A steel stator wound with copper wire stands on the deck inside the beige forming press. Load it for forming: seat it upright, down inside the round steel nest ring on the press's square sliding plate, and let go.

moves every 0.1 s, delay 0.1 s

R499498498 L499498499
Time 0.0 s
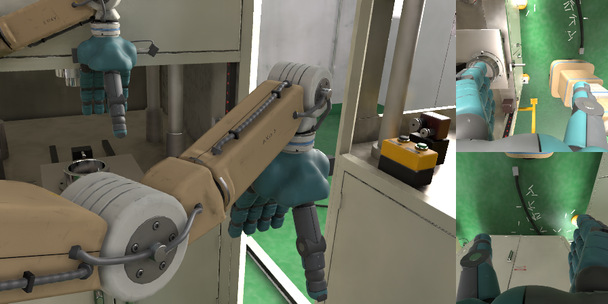C522 R528601396500600500458500591157t500404681i543593684m514593684r486593684l457593684e478555333 L437574485500600500542500409156t500597680i543407683m514407683r486407683l457407683e362539467

L501500500501499499500
L504502503502498498500
L510505508505496496500
L517508512508494494500
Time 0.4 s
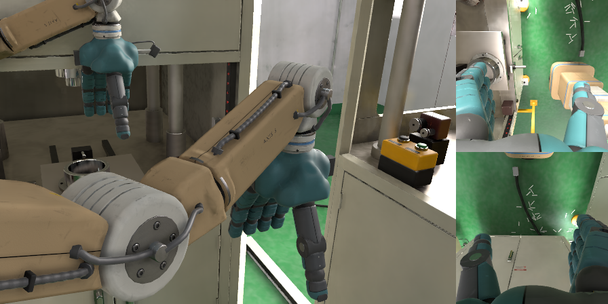C522 R528601396500600500458500591157t500404681i543593684m514593684r486593684l457593684e478555333 L440576487503600503545502411156t500597680i543407683m514407683r486407683l457407683e363541467

L525511516512492491500
L531512520515489489500
L535510524517488486500
L537506527518488485500
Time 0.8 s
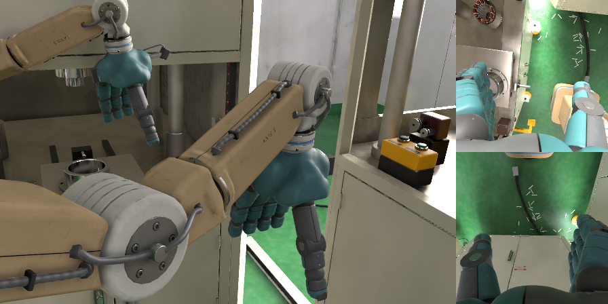C522 R528601396500600500458500591157t500404681i543593684m514593684r486593684l457593684e478556333 L451581496514597520557509418156t500597680i543407683m514407683r486407683l457407683e367548465

L536502527519489485500
R498499499 L533499524519490485500
L527496519517491486500
L522493514514493488500
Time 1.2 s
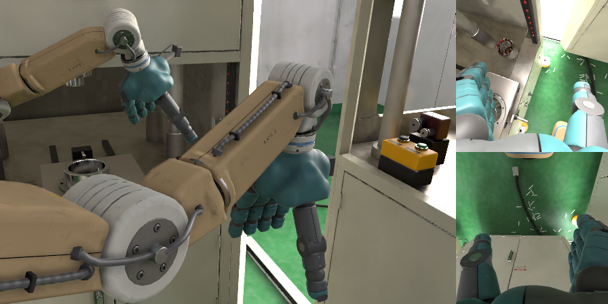C522 R528601396500600500458500591157t500404681i543593684m514593684r486593684l457593684e478556333 L468582509529582550573515433156t500597680i543407683m514407683r486407683l457407683e375562459

L516493509511495491500
L509494504508497494500
L504495501504499496500
L501496500502500498500
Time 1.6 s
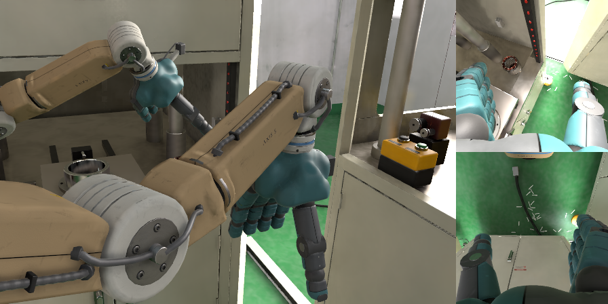C522 R528601396500600500458500591157t500404681i543593684m514593684r486593684l457593684e478556333 L473580512534573560577515438156t500597680i543407683m514407683r486407683l457407683e377567456

hold
hold
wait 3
L498497498
L497496498
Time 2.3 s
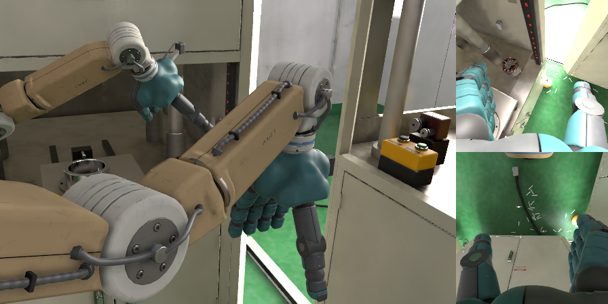C522 R528601396500600500458500591157t500404681i543593684m514593684r486593684l457593684e478556333 L473580512534572560577515438156t500597680i543407683m514407683r486407683l457407683e377567456

hold
hold
hold
L500499498
R498502498e503497502 L499502498e506506498
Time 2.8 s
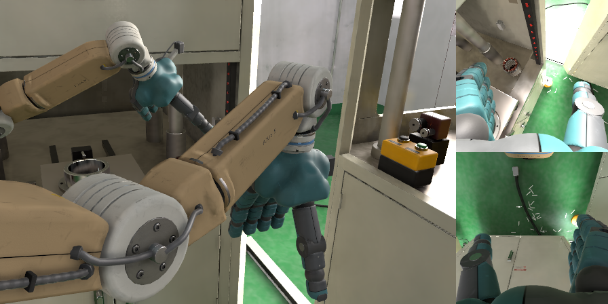C522 R528601396500600500458500591157t500404681i543593684m514593684r486593684l457593684e478556333 L473580512534572560577515438156t500597680i543407683m514407683r486407683l457407683e377567456

R498508498e503503502 L499507499e505511499
R498514498e503510502 L499514499e505517499
R499518498e503514502 L499518499e505521499
R499523498e503517502 L499522499e505524498
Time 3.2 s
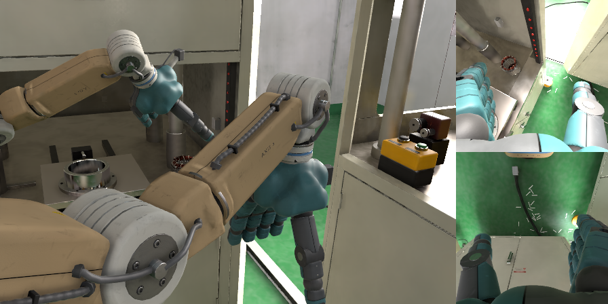C522 R528607396500600500458500591157t500404681i543593684m514593684r486593684l457593684e478563333 L473587512534572560577515439156t500597680i543407683m514407683r486407683l457407683e376573456

R499524498e503517502 L499523498e504525498
R499523498e503517502 L499522498e505524498
R499518498e503516502 L499517499e505521500
R498517498e504516503 L499516499e505520501
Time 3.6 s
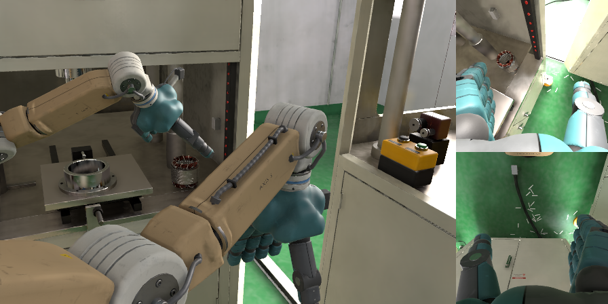C522 R528617396500600500458500591157t500404681i543593684m514593684r486593684l457593684e478571333 L473596512534572560577515439156t500597680i543407683m514407683r486407683l457407683e376581456

R498518498e504516503 L499518498e505522500
R499520498e504516502 L499519498e505522500
R499520498e504517502 L499519499e505522500
R499518498e504517503 L500518499e506521501
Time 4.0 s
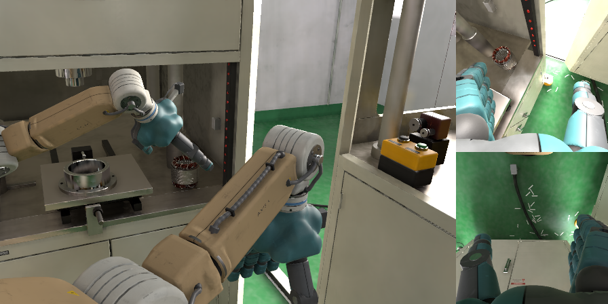C522 R528627396499600500458500591157t500404681i543593684m514593684r486593684l457593684e478583333 L473606512534572560577515439156t500597680i543407683m514407683r486407683l457407683e375591457

R499519498e504517503 L499518499e505522501
R499519498e504517503 L499518499e505521501
R499519498e504517503 L499518499e505521501
R499518498e504517503 L499517498500500500500e505521501
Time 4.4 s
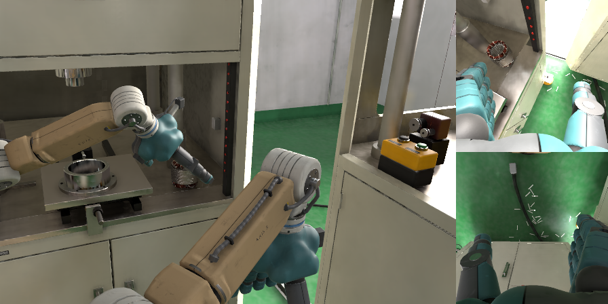C522 R528635396500600500458500591157t500404681i543593684m514593684r486593684l457593684e478591333 L473614512534572560577515439156t500597680i543407683m514407683r486407683l457407683e375597458

R498517498e504517503 L499517498e504520501
R498517498e504517503 L499516499e504520502
R499517498e505517503 L499516499e504519502
R499515498e505516503 L499514499e504518503
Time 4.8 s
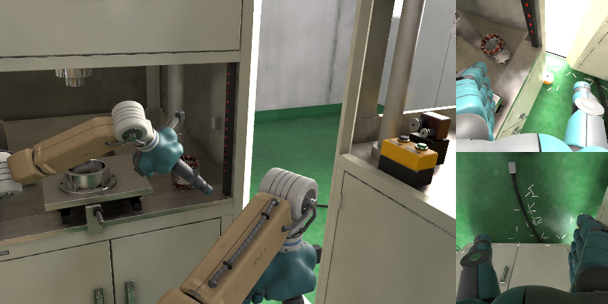C522 R528645396500600500458500591157t500404681i543593684m514593684r486593684l457593684e479604334 L473624512534572560577515439156t500597680i543407683m514407683r486407683l457407683e374607460

R499509499e506514503 L499509499e504515504
R500502499e505505503 L499502499
hold
hold
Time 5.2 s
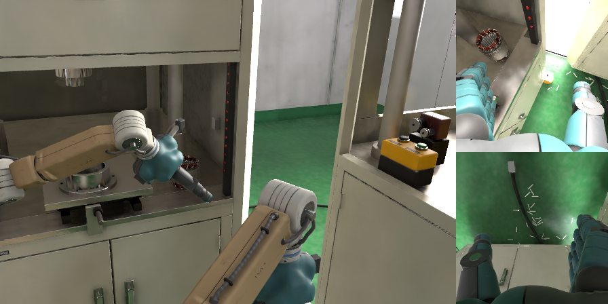C522 R528647396500600500458500591157t500404681i543593684m514593684r486593684l457593684e480609334 L473626512534572560577515439156t500597680i543407683m514407683r486407683l457407683e374609462

hold
hold
L499499500t500499500i500501500m500501500r500501500l500501500
L499497503t500494500i500506500m500506500r500506500l500506500
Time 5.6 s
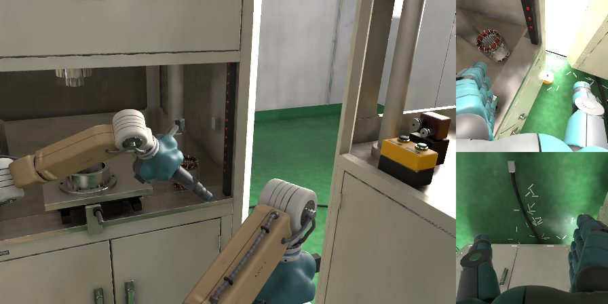C522 R528647396500600500458500591157t500404681i543593684m514593684r486593684l457593684e480609334 L473627512534572560577515439156t500597680i543407683m514407683r486407683l457407683e374609461

L498496508t500488500i500512500m500512500r500512500l500512500
L497495517501499501500t500488500i500512500m500512500r500512500l500512500
L496494527501498502500t500489500i500511500m500511500r500511500l500511500
L495495537t500490499i500511500m500511500r500511500l500511500
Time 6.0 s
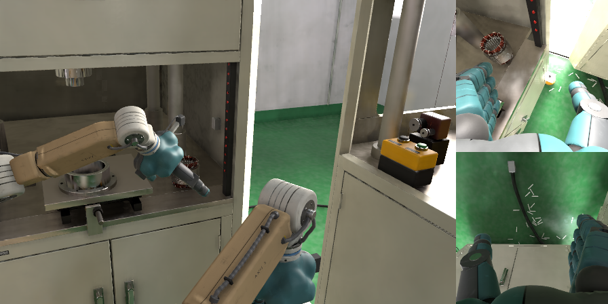C522 R528647396500600500458500591157t500404681i543593684m514593684r486593684l457593684e480609334 L472625520532573561578517440139t500585681i543420684m514420684r486420684l457420684e375606463

L494497545500498501500t500490500i500511500m500511500r500511500l500511500
L491497551500497500500t500490500i500511500m500511500r500511500l500511500
L490498552500497499500t500490500i500504500m500504500r500504500l500504500
L489499552501498498500i500504500m500504500r500504500l500504500
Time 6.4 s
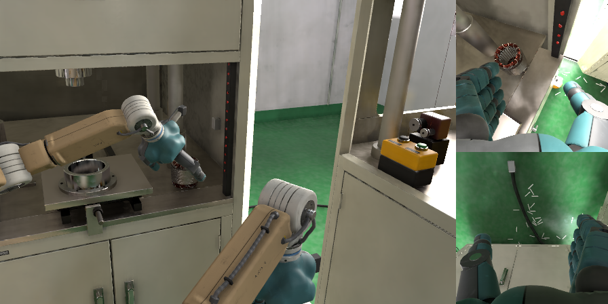C522 R528647396500600500458500591157t500404681i543593684m514593684r486593684l457593684e480609334 L469626542529574561580516442117t500574681i543431684m514431684r486431684l457431684e378600466

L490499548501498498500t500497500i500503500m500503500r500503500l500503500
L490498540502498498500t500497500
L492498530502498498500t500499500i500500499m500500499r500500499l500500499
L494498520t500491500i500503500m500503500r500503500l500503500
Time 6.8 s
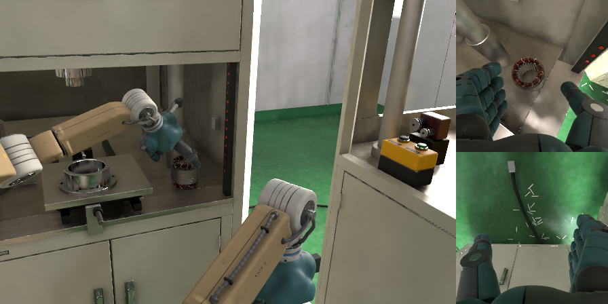C522 R528648396500600500458500591157t500404681i543593684m514593684r486593684l457593684e480609334 L466626561530573562581514444111t500571681i543434684m514434684r486434684l457434684e384596467

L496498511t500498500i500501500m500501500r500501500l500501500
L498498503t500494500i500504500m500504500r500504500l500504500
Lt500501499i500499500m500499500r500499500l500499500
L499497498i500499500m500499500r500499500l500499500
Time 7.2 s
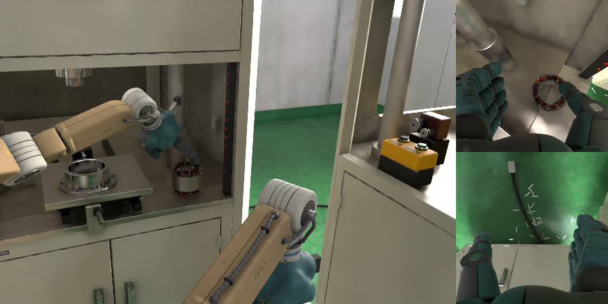C522 R528647396500600500458500591157t500404681i543593684m514593684r486593684l457593684e480609334 L465626564530572562582514444105t500566681i543436683m514436683r486436683l457436683e385595467

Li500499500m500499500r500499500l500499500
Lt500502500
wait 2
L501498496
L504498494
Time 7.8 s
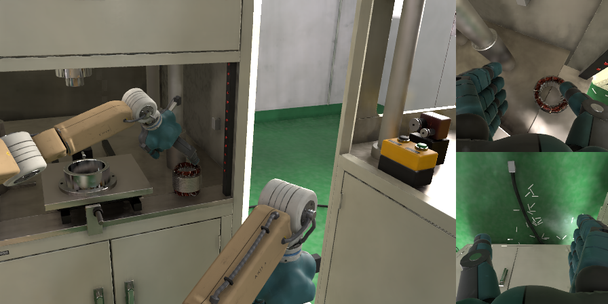C522 R528647396500600500458500591157t500404681i543593684m514593684r486593684l457593684e480609334 L465626564530572563582515444108t500569680i543435684m514435684r486435684l457435684e385596467

L509499490499500501500
L512501488498500501500
L513505489498500501500
L512507492
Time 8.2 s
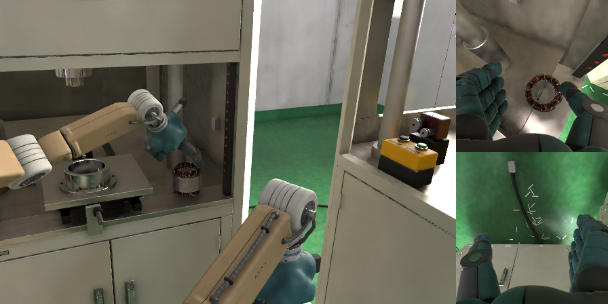C522 R528648396500600500458500591157t500404681i543593684m514593684r486593684l457593684e480609334 L470628560529574561582514444108t500569680i543435684m514435684r486435684l457435684e390597466

L508512494499500501500
L504517496
L502520497
L500519498
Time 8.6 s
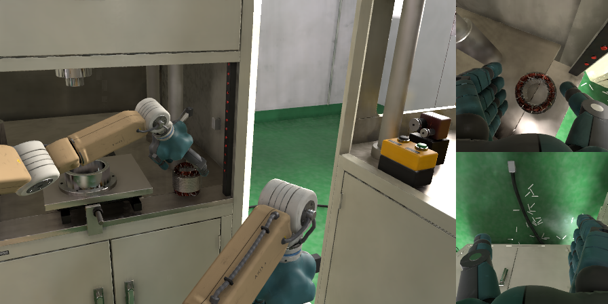C522 R528648396500600500458500591157t500404681i543593684m514593684r486593684l457593684e480609334 L473636559528575560581515444108t500569680i543435684m514435684r486435684l457435684e393601464

L499513498
L498507498
L498501498
hold
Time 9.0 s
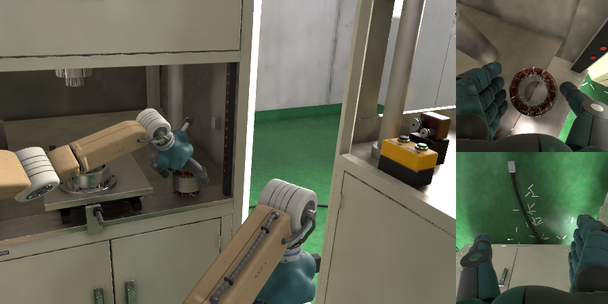C522 R528647396500600500458500591157t500404681i543593684m514593684r486593684l457593684e480609334 L473641559528575560581515444108t500569680i543435684m514435684r486435684l457435684e393603463

L499497499
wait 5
L499497498
L499496498
hold
hold
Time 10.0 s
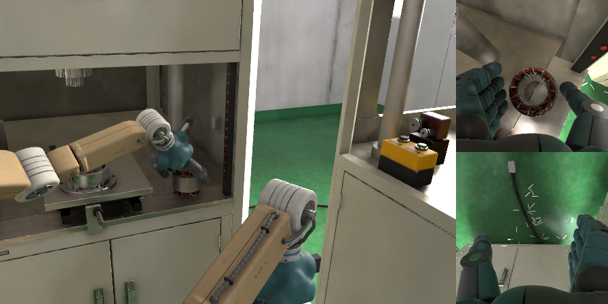C522 R528647396500600500458500591157t500404681i543593684m514593684r486593684l457593684e480609334 L473641559528575560581515444108t500569680i543435684m514435684r486435684l457435684e393603463

hold
L501498499t500495500i500505500m500505500r500505500l500505500
L502498500t500489500i500511500m500511500r500511500l500511500
L502498500t500488500i500512500m500512500r500512500l500512500
Lt500488500i500512500m500512500r500512500l500512500
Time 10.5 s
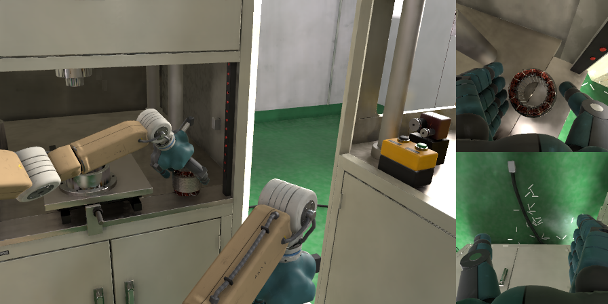C522 R528648396500600500458500591157t500404681i543593684m514593684r486593684l457593684e480609334 L474641559528575560581515444097t500564680i543441684m514441684r486441684l457441684e395603463

L499497498t500488500i500512500m500512500r500512500l500512500
Lt500501500i500512500m500512500r500498500l500512500
Li500512500m500506500l500512500
Li500512500m500499500l500512500
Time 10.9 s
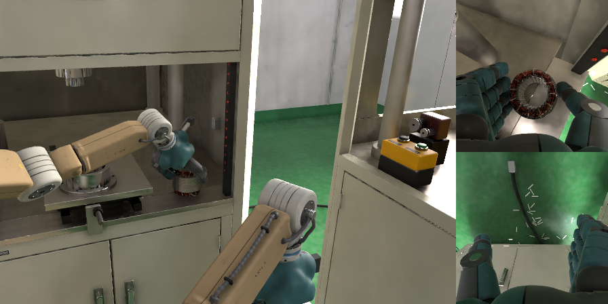C522 R528647396500600500458500591157t500404681i543593684m514593684r486593684l457593684e480609334 L474641560528575560581515444086t500560680i543448684m514448684r486448684l457448684e395603463

Li500512500l500512500
Lt500499500
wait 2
Lt500499500
hold
Li500501499m500500499r500500499l500501499
Lt500491500i500504499m500504499r500503499l500504499
Lt500482500i500507499m500507499r500507499l500507499
Lt500476498i500511499m500511499r500511499l500511499
hold
Lt500477498i500511499m500512499r500512499l500511499
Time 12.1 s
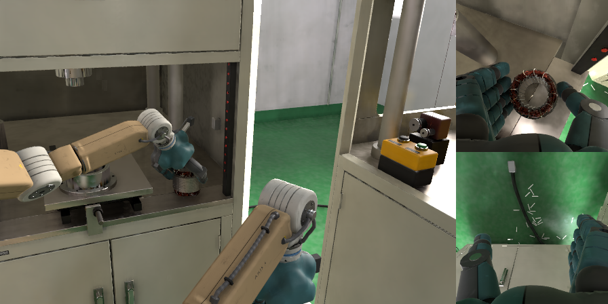C522 R528648396500600500458500591157t500404681i543593684m514593684r486593684l457593684e480609334 L474641560528575560581515444085t500560680i543449684m514449684r486449684l457449684e395603463

L501496497t500478498
L501495497
L500494496r500511499
L500493496
L500491497r500513499
L500489498
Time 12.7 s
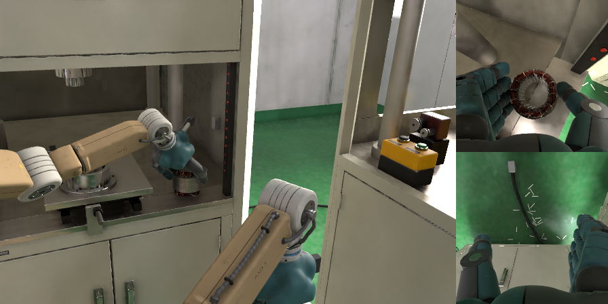C522 R528648396500600500458500591157t500404681i543593684m514593684r486593684l457593684e480609334 L474641559528575560581515444085t500560680i543449684m514449684r486449684l457449684e394603463

L500486498
L500483498
L499480498
L499480497
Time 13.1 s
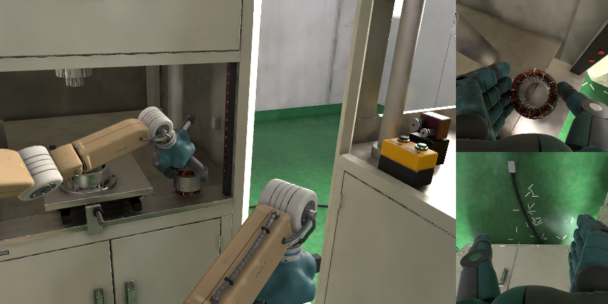C522 R528648396500600500458500591157t500404681i543593684m514593684r486593684l457593684e480610334 L474639559528575560581515444085t500560680i543450684m514450684r486450684l457450684e394602463

L499479496
L499481496
L498485498
L498490498
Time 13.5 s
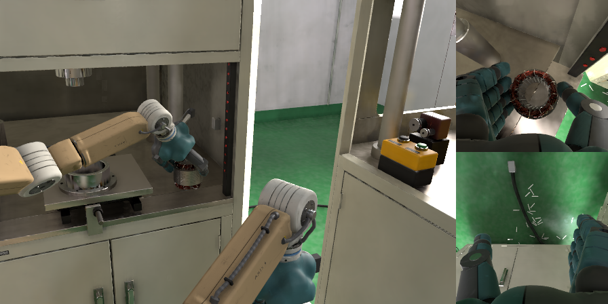C522 R528647396500600500458500591157t500404681i543593684m514593684r486593684l457593684e479610334 L474634559528575560581515444085t500561680i543450684m514450684r486450684l457450684e394600464

hold
hold
L497491496
L495490496
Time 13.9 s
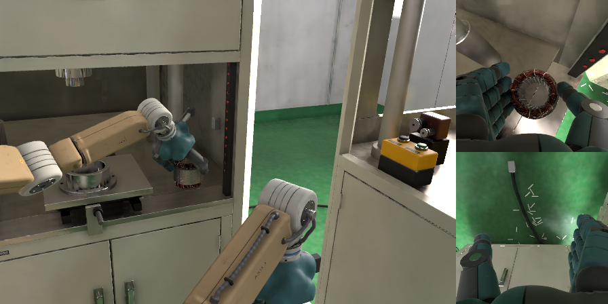C522 R528648396500600500458500591157t500404681i543593684m514593684r486593684l457593684e479610334 L474633559528575560581515444085t500561680i543450684m514450684r486450684l457450684e394600464

L493488495
L490486494
L488483492
L486481492
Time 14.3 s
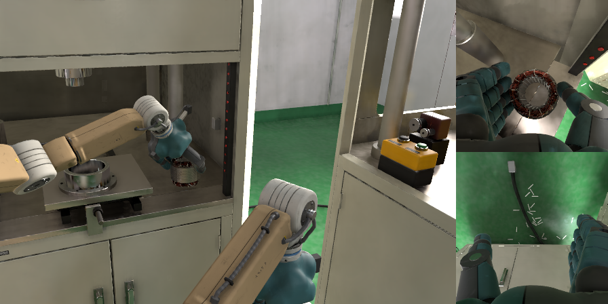C522 R528648396500600500458500591157t500404681i543593684m514593684r486593684l457593684e479610334 L471630557528575560582515444085t500561680i543450684m514450684r486450684l457450684e389599465

R498498498 L485480492
L484482493499500500500
L487484494
L490485494
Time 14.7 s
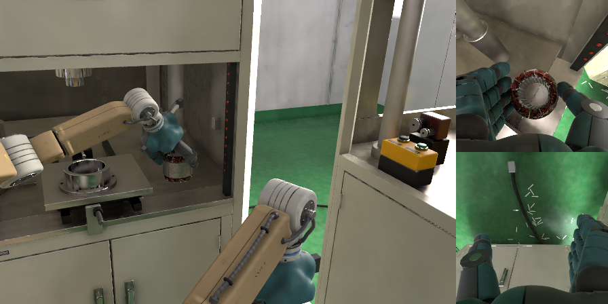C522 R528647396500600500458500591157t500404681i543593684m514593684r486593684l457593684e479610334 L465625555528575560581514444085t500561680i543450684m514450684r486450684l457450684e381596467

L493488494
L495490495
hold
hold
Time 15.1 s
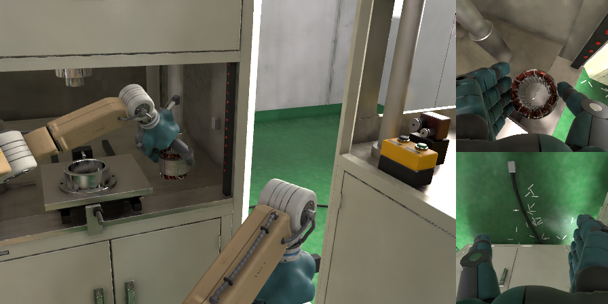C522 R528648396500600500458500591157t500404681i543593684m514593684r486593684l457593684e479610334 L464624554528575560581514444085t500561680i543450684m514450684r486450684l457450684e379595468

hold
R499497498 L498493497
R499495498
R499493498e503487502 Le509500498
R499490498e502483502 L498493497e509498496
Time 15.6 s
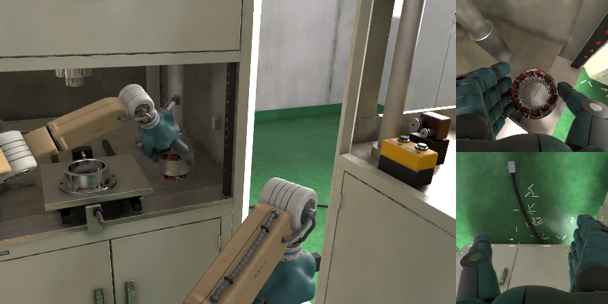C522 R528646396500600500458500591157t500404681i543593684m514593684r486593684l457593684e480609334 L464624554528575560581514444085t500561680i543450684m514450684r486450684l457450684e379595467

R499487498e502480502 Le510497496
R498486497e502478502 L498495497t500476498m500510499r500510499e510497495
R499484498e502476502 Le510495494
R499482498e502473502 Le510494494
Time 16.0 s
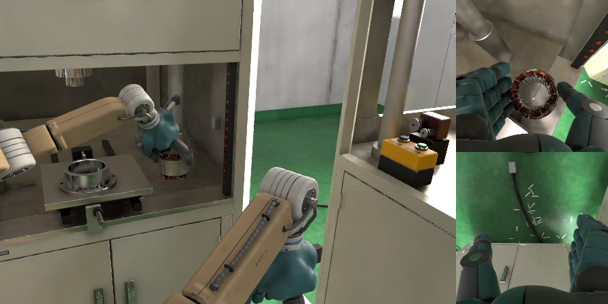C522 R528641396500600500458500591157t500404681i543593684m514593684r486593684l457593684e479602334 L464624555528575560581514444085t500561680i543450684m514450684r486450684l457450684e379592466

R499481498e502472502 Le510493494
R499479498e502471502 L498493497e510492494
R498478498e502470502 Le511492494
R498477498e502470502 Le511491493
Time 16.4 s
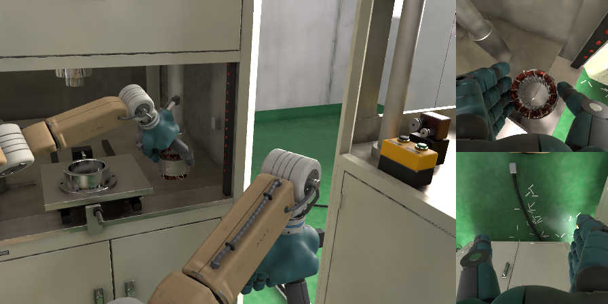C522 R528633396500600500458500591157t500404681i543593684m514593684r486593684l457593684e479595334 L464624555528575560581514444085t500561680i543450684m514450684r486450684l457450684e380590464

R499477498e502470502 Le511490494
R499479498e502470502 Le511490494
R499480498e502471502 Le511489494
R498480497e502471502 Le512489494
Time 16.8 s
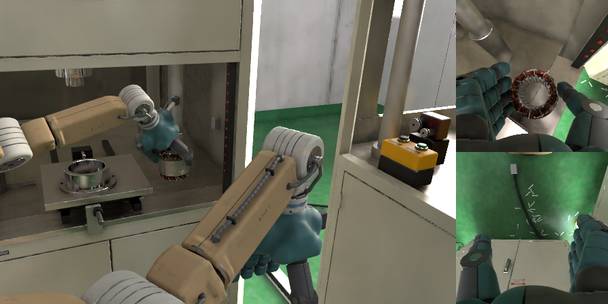C522 R528624396500600500458500591157t500404681i543593684m514593684r486593684l457593684e479584333 L464624555528575560581514444085t500561680i543450684m514450684r486450684l457450684e381585461

R498480497e502470502 L498492497e512488494
R498481498e502470502 Le512487494
R498481498e502470503 Le512487494
R498481498e502470503 Le513487494
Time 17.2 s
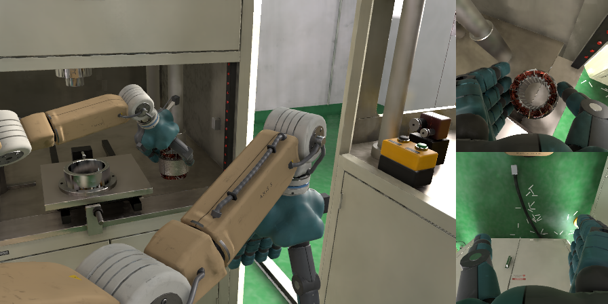C522 R528617396500600500458500591157t500404681i543593684m514593684r486593684l457593684e479577333 L464624555528575560581514444085t500561680i543450684m514450684r486450684l457450684e382581459

R499482497e502471502 L498492497e513486494
R498484497e501472502 L499491496e513485495
R498486497e502474503 Le513487495
R498489498e502478503 Le512489497
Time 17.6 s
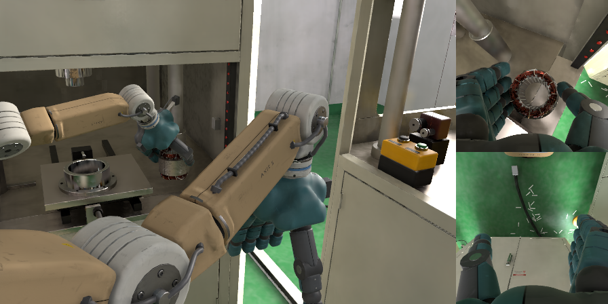C522 R528609396500600500458500591157t500404681i543593684m514593684r486593684l457593684e478566333 L464624555528575560581514444085t500561680i543450684m514450684r486450684l457450684e384575457

R499492497e503482503
R499494497e503485503
hold
R498497498
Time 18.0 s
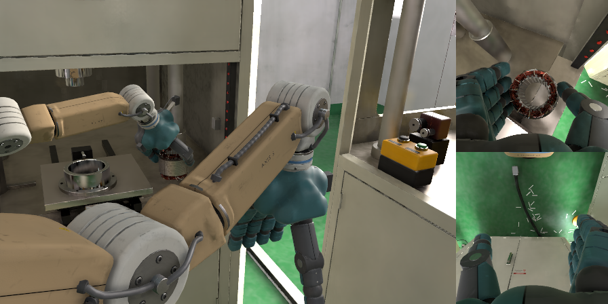C522 R528608396499600500458500591157t500404681i543593684m514593684r486593684l457593684e478564332 L464624554528575560581514444085t500561680i543450684m514450684r486450684l457450684e384573456

hold
hold
hold
R498497497 L497491496
L496490494500499500500
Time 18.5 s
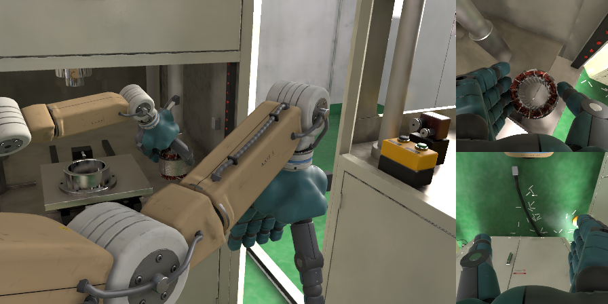C522 R528608396500600500458500591157t500404681i543593684m514593684r486593684l457593684e478564333 L464624554528575560581514444085t500561680i543450684m514450684r486450684l457450684e384573456

L493488492500497500500
L491486490500497500500
L488484488500496500500
L484483486500495500500
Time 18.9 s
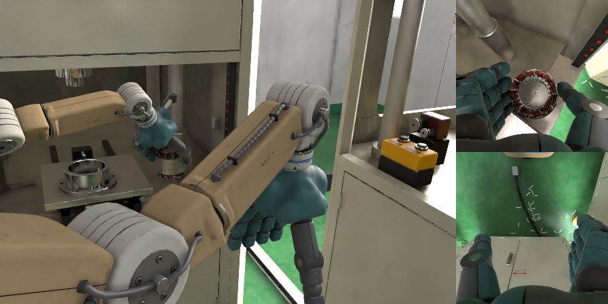C522 R528608396499600500458500591157t500404681i543593684m514593684r486593684l457593684e478564333 L460621551525575561584514448085t500561680i543450684m514450684r486450684l457450684e379574456

L481480484500495500500
L478478484500494500500
L476477484500494500500
L474478484500494500500
